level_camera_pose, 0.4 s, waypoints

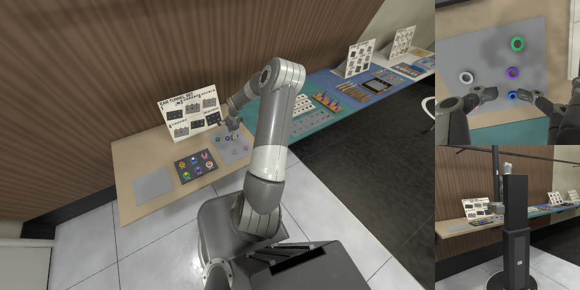R 95 800 655, -1 100 3, -22 -4 97, 33, tips 0 -29 158, 30 124 157, 0 27 160, -30 125 157. Base. Camera 871, 0 82 57, 100 0 0
R524700414499600503478496597033t500500500i500500500m500500500r500500500 B500500500

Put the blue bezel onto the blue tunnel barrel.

R535707421499600503479497598033m500501500
